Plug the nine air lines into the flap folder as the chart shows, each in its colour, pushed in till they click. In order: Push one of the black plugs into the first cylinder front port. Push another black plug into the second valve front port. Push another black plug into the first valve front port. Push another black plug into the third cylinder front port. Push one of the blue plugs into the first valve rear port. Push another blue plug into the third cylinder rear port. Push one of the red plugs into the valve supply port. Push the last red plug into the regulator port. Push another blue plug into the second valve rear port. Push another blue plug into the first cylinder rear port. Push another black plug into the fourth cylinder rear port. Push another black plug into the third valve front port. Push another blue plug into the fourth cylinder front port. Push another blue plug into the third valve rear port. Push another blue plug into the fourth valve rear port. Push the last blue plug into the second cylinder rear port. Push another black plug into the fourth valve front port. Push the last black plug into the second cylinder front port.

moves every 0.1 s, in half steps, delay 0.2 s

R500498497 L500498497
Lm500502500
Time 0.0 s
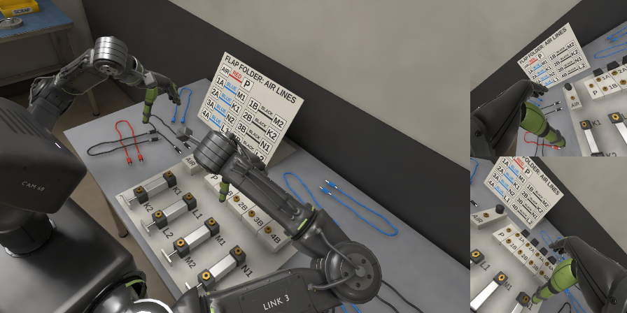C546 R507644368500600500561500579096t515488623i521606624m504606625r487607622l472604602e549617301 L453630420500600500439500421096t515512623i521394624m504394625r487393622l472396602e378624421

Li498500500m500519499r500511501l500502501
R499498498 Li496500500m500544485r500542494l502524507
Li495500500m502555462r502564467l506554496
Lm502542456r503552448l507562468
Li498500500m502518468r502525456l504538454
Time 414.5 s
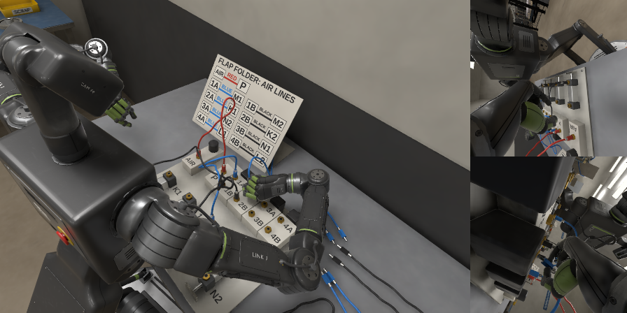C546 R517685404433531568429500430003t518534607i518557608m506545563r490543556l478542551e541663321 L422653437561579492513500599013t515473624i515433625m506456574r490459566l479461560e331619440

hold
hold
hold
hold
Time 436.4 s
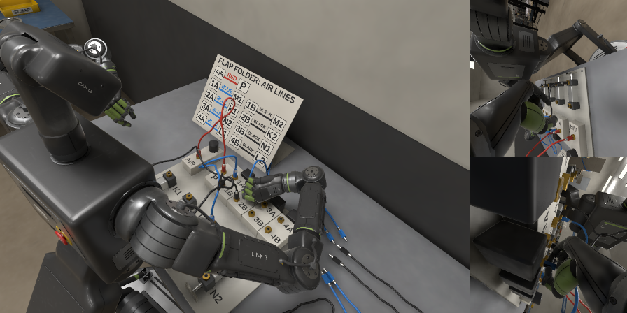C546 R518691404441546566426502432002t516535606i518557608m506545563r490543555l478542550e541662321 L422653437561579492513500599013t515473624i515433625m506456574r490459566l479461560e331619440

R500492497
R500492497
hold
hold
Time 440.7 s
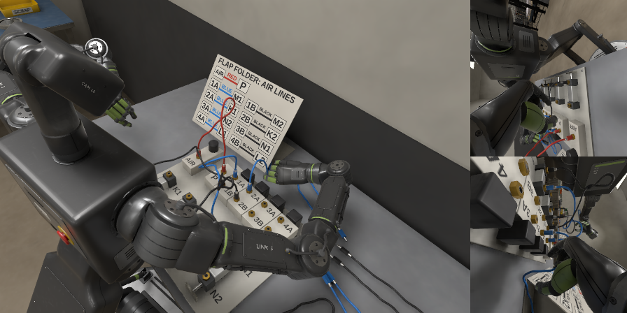C546 R541689415470568567405483475038t515509624i515579625m506543574r490540566l479539559e545656327 L422653437561579492513500599013t515473624i515433625m506456574r490459566l479461560e331619440

Rt500509500i500495500
Rt500499500i500498500
Rt500505499i501489498m500500499r500500499l500500499
Rt500503500i500498500m500501500r499500500l500501500
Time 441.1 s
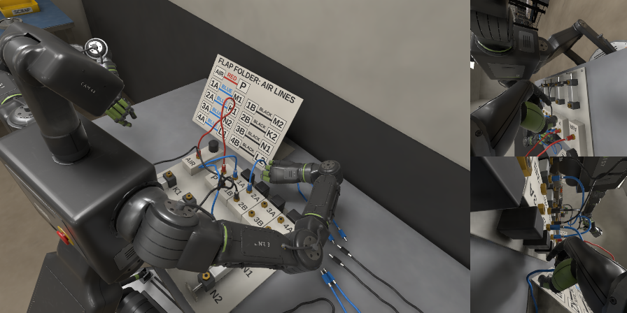C546 R538694419470568567405483475020t515522624i515569625m507543574r490540566l479539559e543658330 L422653437561579492513500599013t515473624i515433625m506456574r490459566l479461560e331619439

Rr499500500
R500498500t500503501r500500501l500500501
R500500506t500505499i500495499m500500499r500500499l500500499
R498504510t500508498i501491498m500500497r500500497l500500497
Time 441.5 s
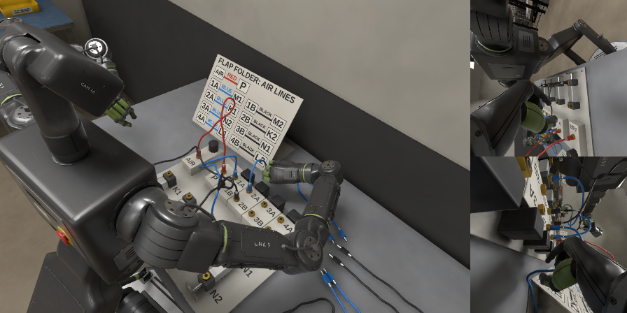C546 R538694419470568567405483475014t515525624i516565625m507544574r490540566l479539559e543658330 L422653437561579492513500599013t515473624i515433625m506456574r490459566l479461560e331619439

R498506513t500501500i500501500m500500501r501500500l501500500
R498506513i500503501r500500501
R498506513i499506501m500500502r500500502l500500502
R498504510l500500501
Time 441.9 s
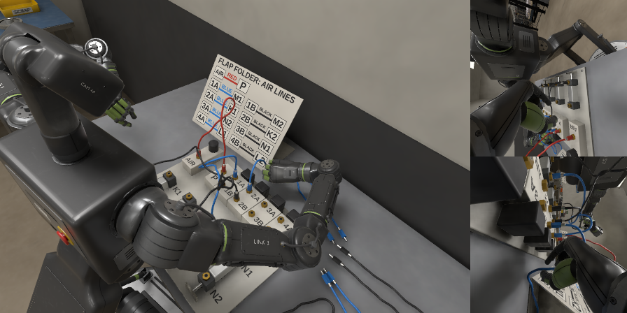C546 R538695421470568567405482475006t515531623i516560624m507544572r490540564l478539558e542658333 L422653437561579492513500599013t515473624i515433625m506456574r490459566l479461560e331619440

R498502504
hold
R499498498
Rt500506500i500496500
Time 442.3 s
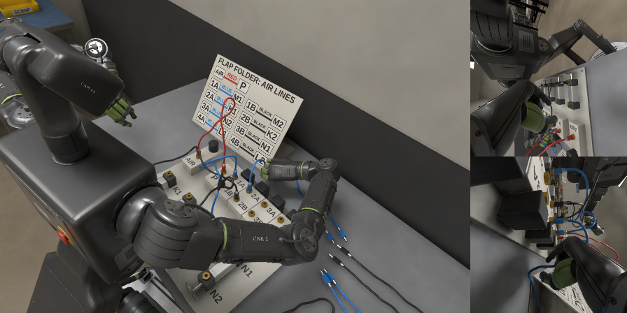C546 R538696424470568567405483475012t515528624i515565625m507544574r490540566l479539560e542659336 L422653437561579492513500599013t515473624i515433625m506456574r490459566l479461560e331619440

hold
Ri500496500
Rt500505500i501495500
Rt500504500
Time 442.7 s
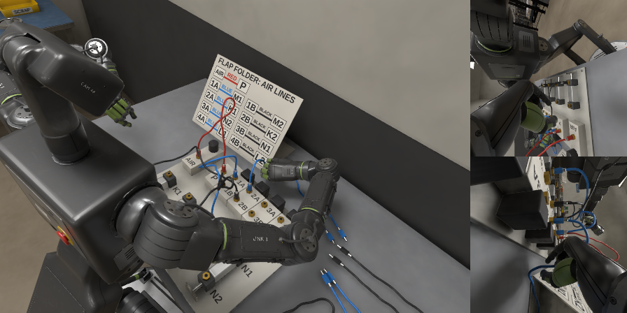C546 R538696424470568567405483475005t515533624i515562625m507544574r490540566l479539560e541659336 L422653437561579492513500599013t515473624i515433625m506456574r490459566l479461560e331619439

Rt500504500i501495500
Rt500505500i500496500
Ri500495500
Rt499506500i500495500
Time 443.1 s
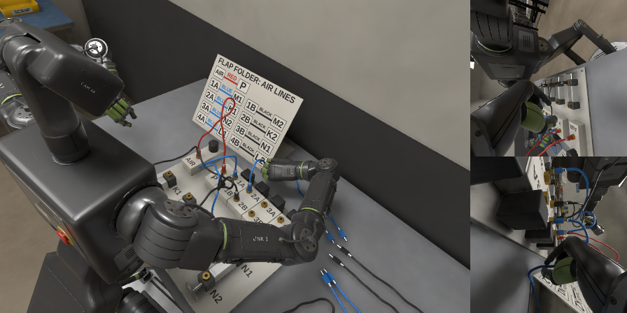C546 R537696424470568567405483475000t515537625i516558626m507544574r490540566l479539560e541659336 L422653437561579492513500599013t515473624i515433625m506456574r490459566l479461560e331619439

Rt500508499i501493499
Rt500509499i501493499
Rt500508499i501495499
Rt501517493i503483494m500500499r500500499l500500499
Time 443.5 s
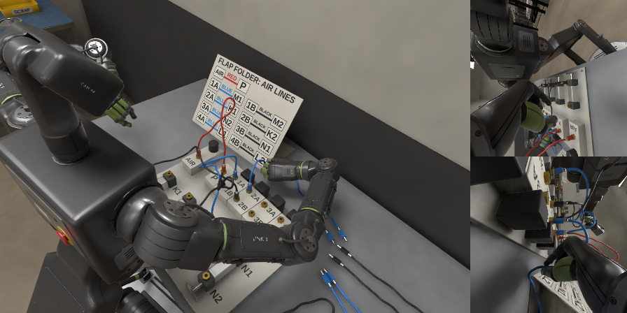C546 R537696424470568567405483475000t515538626i516556627m507544574r490540566l479539560e542659336 L422653437561579492513500599013t515473624i515433625m506456574r490459566l479461560e331619439

Rt503531487i506469486m500500497r500500497l500500497
Rt504540481i508461479l501500497
Rm500500497r500500497
Rm500500497r500500497l501501498
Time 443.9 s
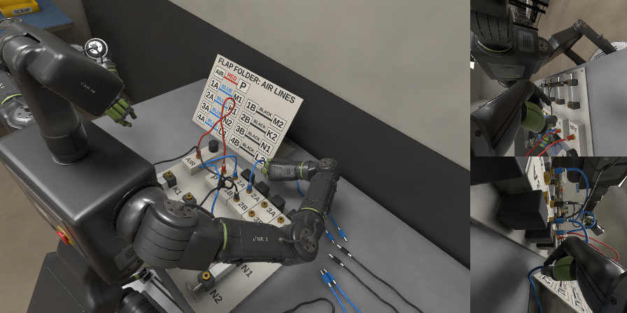C546 R538696424470568567405483475000t515538626i516554626m507544572r490540564l479539558e542659336 L422653437561579492513500599013t515473624i515433625m506456574r490459566l479461560e331619439

R505496496m500500497l501500498
R516488491m500500497r500500497l500500498
R526482488m500500497r500500497l500500498
R531480487m500500497l500500498
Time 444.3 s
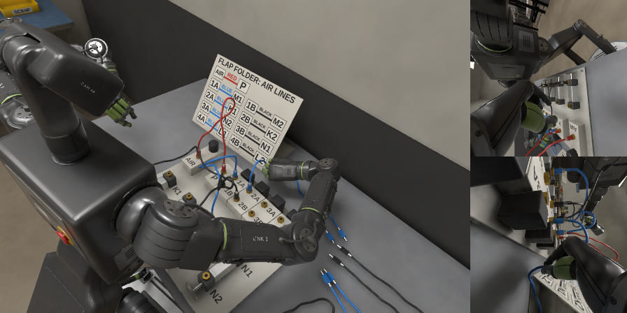C546 R538696423470568567405483475000t515539626i516555627m507544569r490540561l479540555e542659336 L422653437561579492513500599013t515473624i515433625m506456574r490459566l479461560e331619440

R531480484m500500497r500501497l500501498
R529480485m500500497l500501498
R529480485499502498500
R529478485499506496500m500501498r500501499l500501499
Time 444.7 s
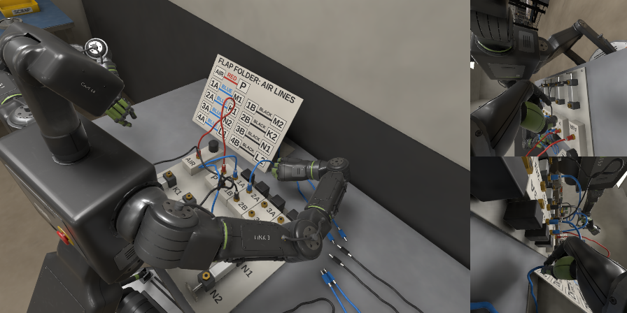C546 R545692421470568567405483475000t515539626i516555627m507544565r490540558l479540553e543656336 L422653437561579492513500599013t515473624i515433625m506456574r490459566l479461560e331619439

R530476482502510493500
R528476481502512493500r500501499l500501499e514486467
R527476479502512493500r499501499
R526478481502510496500
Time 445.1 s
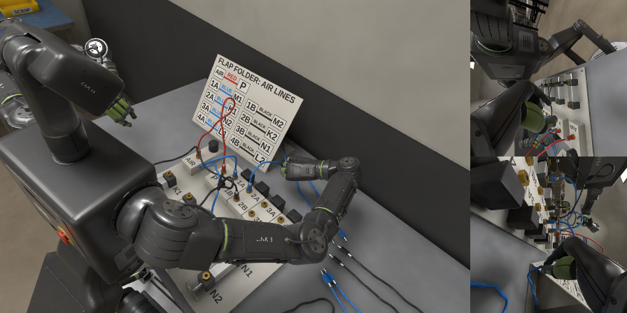C546 R552687418476569568403486481000t515539626i516555627m507545563r490542557l478541551e545653333 L422653437561579492513500599013t515473624i515433625m506456574r490459566l479461560e331619439

R523480480502508496500r499501499
R519480479
R515480477r500501500
R515480477
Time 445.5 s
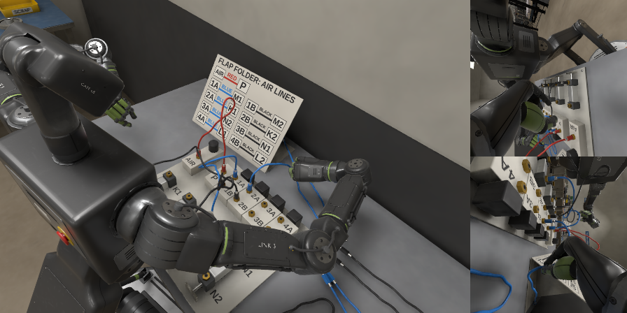C546 R558683414484569570401490487000t515539626i516555627m507545563r490542556l478542551e547651327 L422653437561579492513500599013t515473624i515433625m506456574r490459566l479461560e331619439

R515480477
R513480475
R510482478
hold
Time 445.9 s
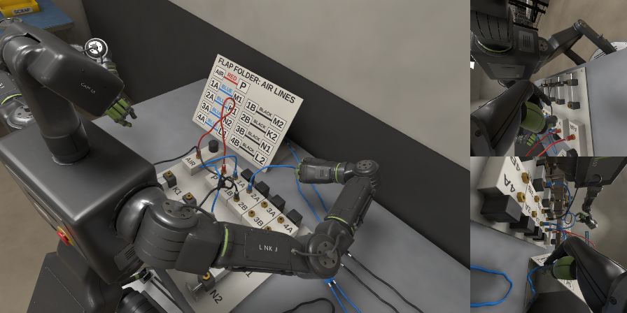C546 R561679409484569571401490487000t515539626i516555627m507545563r490543556l478542551e548649323 L422653437561579492513500599013t515473624i515433625m506456574r490459566l479461560e331619440

hold
hold
hold
R498490486500504497500
R495484473500510494500
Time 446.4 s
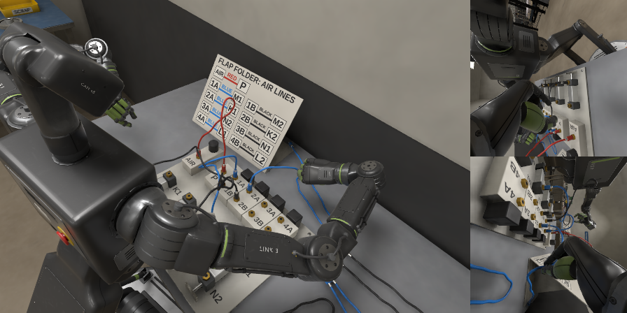C546 R562678407484569570401490487000t515539626i516555627m507545563r490543556l478542551e549648322 L422653437561579492513500599013t515473624i515433625m506456574r490459566l479461560e331619440

R495480467501512492500
R494480468501510492500
R492480470501510492500
R492480472501514492500e497480442
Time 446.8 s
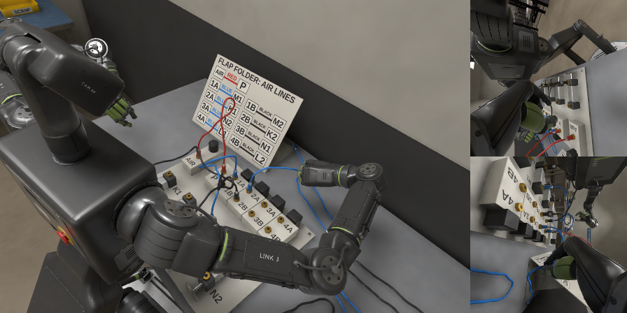C546 R562675403491570571400494493000t515539626i516555627m507545563r490543556l478542551e549647313 L422653437561579492513500599013t515473624i515433625m506456574r490459566l479461560e331619440

R489482475499522496500
R483482477497528500500
R480480480498532501500
R482480482498532501500
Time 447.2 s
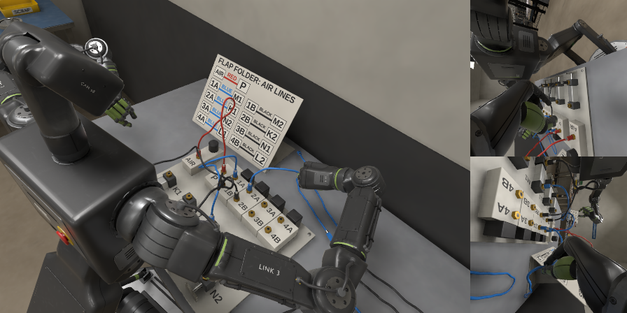C546 R561672397504570571400500505000t515539626i516555627m507545563r490543556l478542551e548643300 L422653437561579492513500599013t515473624i515433625m506456574r490459566l479461560e331619440

R483484486497532503500
R485488492497532503500
R487492498497530503500
R490494501497530503500
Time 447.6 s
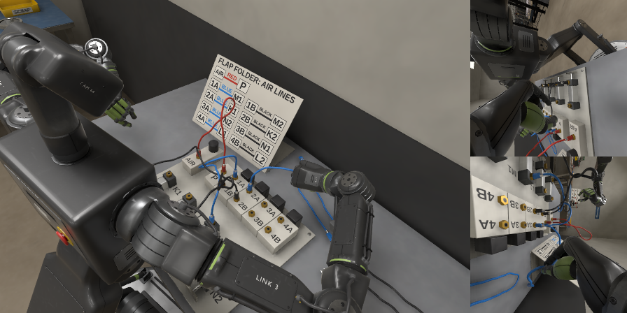C546 R557668393520572566404500529000t515539626i516555627m507545563r490543556l478542551e546637288 L422653437561579492513500599013t515473624i515433625m506456574r490459566l479461560e331619440

R491494502497532503500
R490494503497532503500
R491494505497532503500
R491494505497532503500
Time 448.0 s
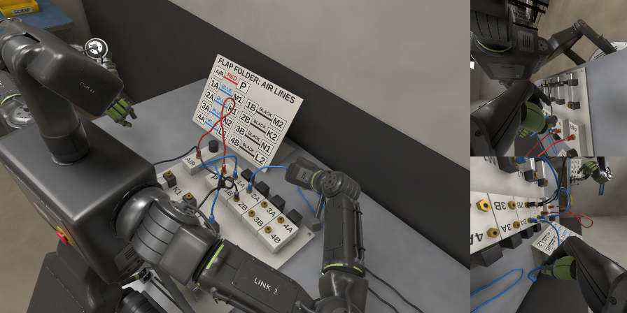C546 R556667393534574558414499551000t515539626i516555627m507545563r490543556l478542551e545632283 L422653437561579492513500599013t515473624i515433625m506456574r490459566l479461560e331619440

R491496505497532503500
R493494504498530501500
R494496502498520501500
hold
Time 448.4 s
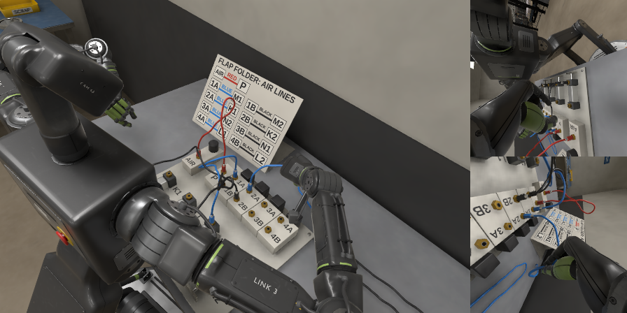C546 R555667394545576546429500570000t514539626i516555627m507545563r490543556l478542551e545631282 L422653437561579492513500599013t515473624i515433625m506456574r490459566l479461560e331619440

R499498498
hold
R499498496
R496498480498502504500
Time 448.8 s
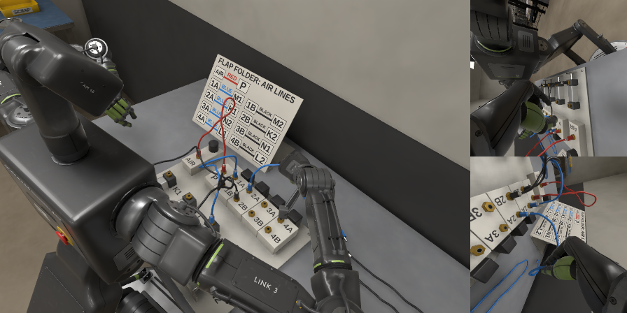C546 R554666394549577541435500576000t514539626i516555627m507545563r490543556l478542551e545631283 L422653437561579492513500599013t515473624i515433625m506456574r490459566l479461560e331619440

R493496464494504508500
R492496457491504511500
R491496455491504511500
R488496458490502513500
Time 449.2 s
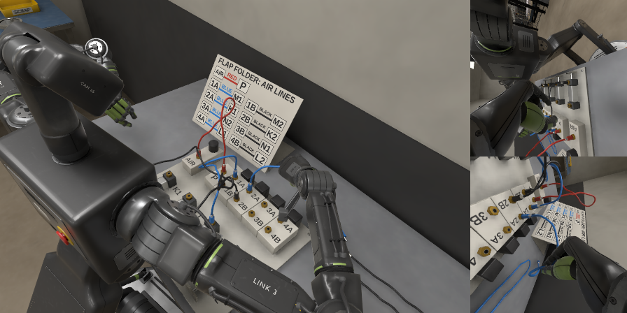C546 R553666390547579539436500577000t514539626i516555627m507545563r490543556l478542551e544628280 L422653437561579492513500599013t515473624i515433625m506456574r490459566l479461560e331619440

R483496459489500515500
R482496460489500515500
R482498463489500512500
R488498476494500508500
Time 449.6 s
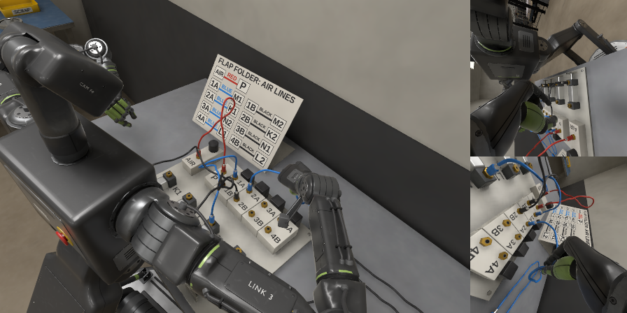C546 R550666381540586532438500578000t514539626i516555627m507545563r490543556l478542551e541621274 L422653437561579492513500599013t515473624i515433625m506456574r490459566l479461560e331619440

hold
R500498500498500501500
hold
hold
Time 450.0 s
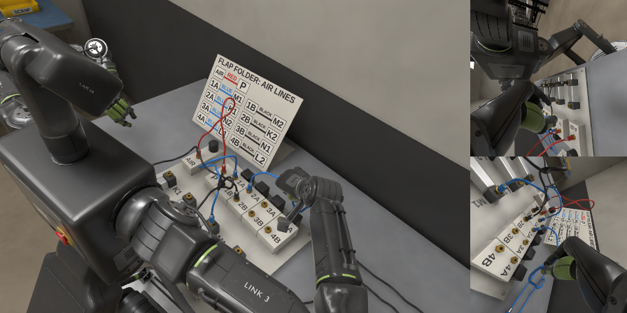C546 R547666376534590528438500578000t514539626i516555627m507545563r490543556l478542551e539617271 L422653437561579493513500599013t515473624i515433625m506456574r490459566l479461560e331619440

hold
R495492504498500501500
R494486508
R492484512498502504500
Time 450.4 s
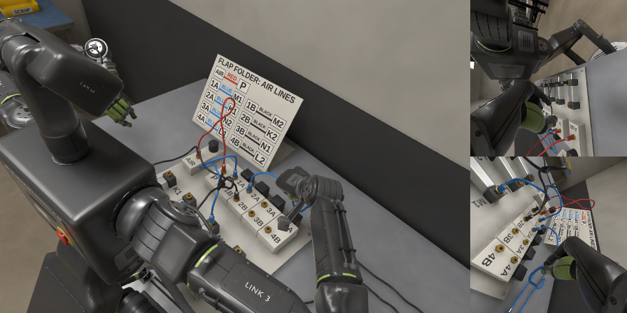C546 R548666376534590527438500578000t514539626i516555627m507545563r490543556l478542551e539617272 L422653437561579492513500599013t515473624i515433625m506456574r490459566l479461560e331619440

R493484514498500504500i508463480
Rt503529488i505473487m500499503r500499502l500499501
Rt501507496i501493496m500498507r500499504l501498505
R499498498t500491499i499507499m500499507r500498508l500499506
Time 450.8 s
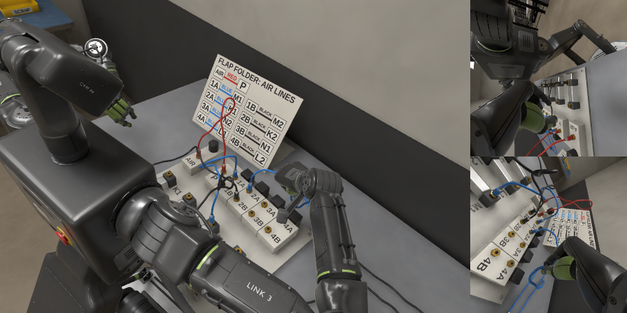C546 R546663378532591526438500578000t514539626i516555627m507545563r490543556l478542551e541621275 L422653437561579493513500599013t515473624i515433625m506456574r490459566l479461560e331619440

Rt500489498i499509498m500500506r500499505l501498507
Rt501488498i499510499m500500502
Rt501491498i499508499m499500502r500500502
Rt501494499i499505500m499500502l500500501
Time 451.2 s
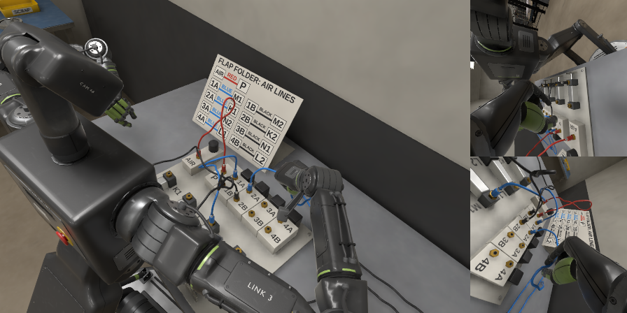C546 R546663379532591526438500578003t514534625i516560625m507544570r490541563l478540557e542621275 L422653437561579493513500599013t515473624i515433625m506456574r490459566l479461560e331619440

Rt500498501r500500502
Rt500501501i500500501m500500502
Rt500502501i500499501m500500502r500499501
Rr500499501
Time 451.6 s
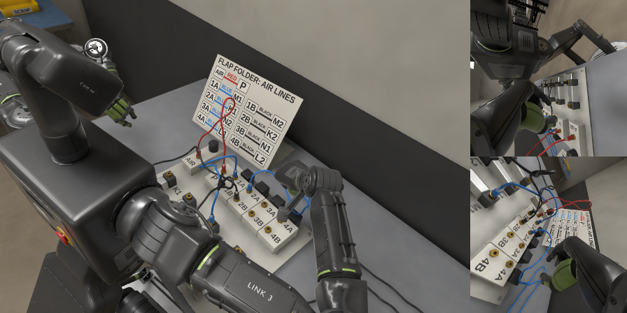C546 R546663379532591526437500578016t515525623i515568625m506544573r490541565l478539559e542621275 L422653437561579492513500599013t515473624i515433625m506456574r490459566l479461560e331619440

Ri500498500
hold
R500496500
R500488500498500501500
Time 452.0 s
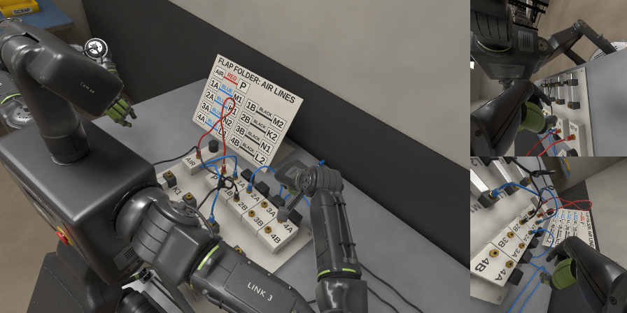C546 R546663379532591526438500578014t515527624i515567626m506543574r490540566l478539559e541621275 L422653437561579492513500599013t515473624i515433625m506456574r490459566l479461560e331619440

R502478499497500503500
R503472500497500503500
R506470500498502504500
R510468499497506505500
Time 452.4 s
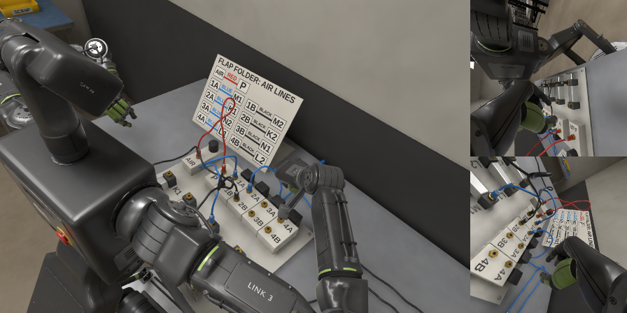C546 R546661379531592525438500578013t515527624i515567626m506543574r490540566l478539559e542622276 L422653437561579493513500599013t515473624i515433625m506456574r490459566l479461560e331619440

R517464498495510507500
R525460495493514511500
R530456492492518512500
R532452491492520512500
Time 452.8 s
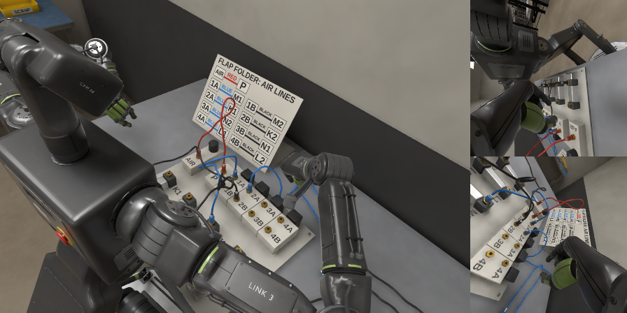C546 R549654378528594521441500581013t515527624i515567626m506543574r490540566l478539559e543624278 L422653437561579493513500599013t515473624i515433625m506456574r490459566l479461560e331619440

R529456491492518509500
R516474494495510507500
R506490498498504501500
hold
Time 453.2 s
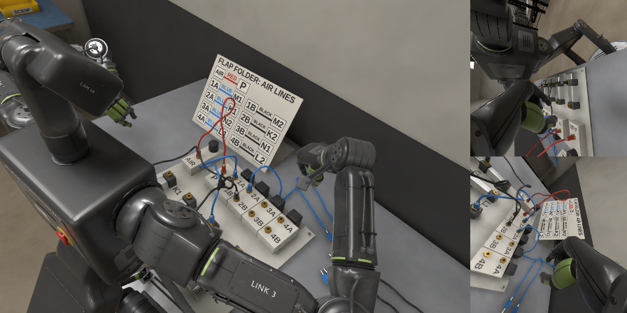C546 R555645376522597512452500588013t515527624i515567626m506543574r490540566l478539559e546626283 L422653437561579493513500599013t515473624i515433625m506456574r490459566l479461560e331619440

hold
hold
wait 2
R498498501
hold
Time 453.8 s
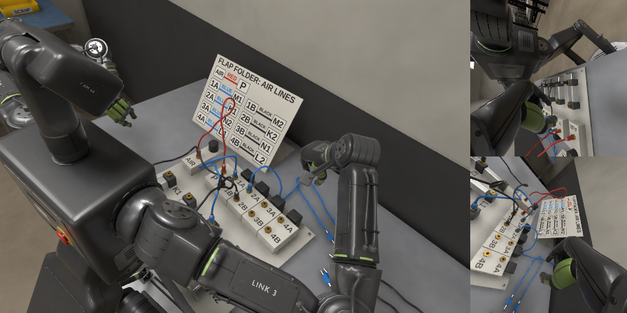C546 R556644376522597511454500589013t515527624i515567626m506543574r490540566l478539559e546626284 L422653437561579492513500599013t515473624i515433625m506456574r490459566l479461560e331619440

hold
hold
R515524527503494495500e507510518
R530548556507488489500i500498500
R536556569508486488500t500501500i500499500
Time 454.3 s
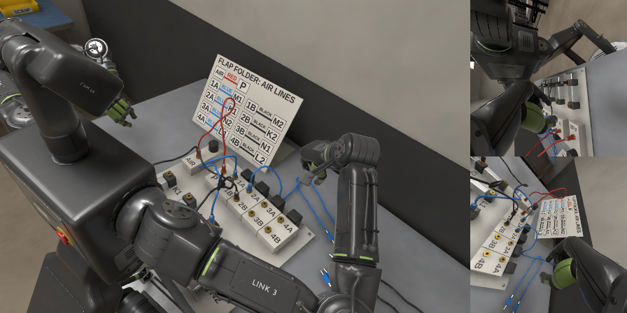C546 R556643377522597511454500589013t515527624i515567626m506543574r490540566l478539559e546626284 L422653437561579492513500599013t515473624i515433625m506456574r490459566l479461560e331619440

R537556571508486488500t500501500i500498500
R536556569510486487500i500500499
R535556568510488487500i500500499
R533556566510488487500i500501500
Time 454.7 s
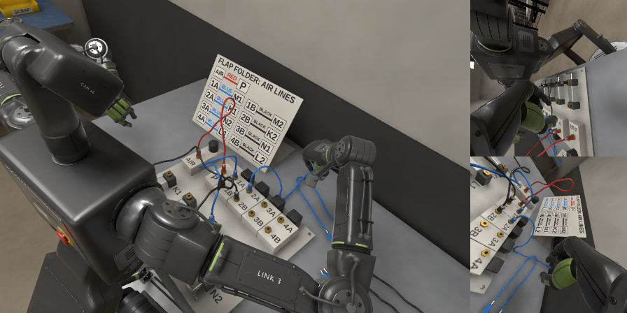C546 R564655391528594519445500584012t515528624i515566626m506543574r490540566l478539559e549634295 L422653437561579493513500599013t515473624i515433625m506456574r490459566l479461560e331619440

R532556565508488488500
R525560566508488488500
R518564567509490489500
R512564566509490489500i500499500
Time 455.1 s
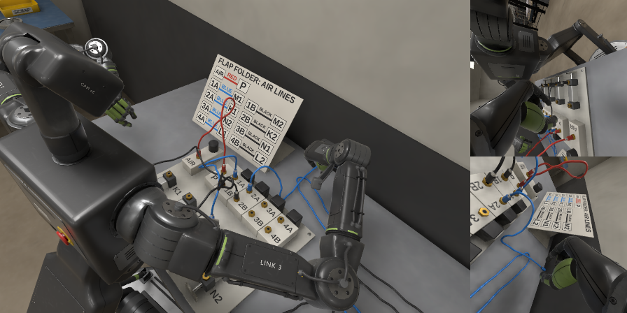C546 R571668406534590527438500578012t515528624i515566625m506544575r490540566l478539559e550642308 L422653437561579493513500599013t515473624i515433625m506456574r490459566l479461560e331619440

R509564566508490491500
R511564565508490491500
R511562562509490492500
R510556549508494493500
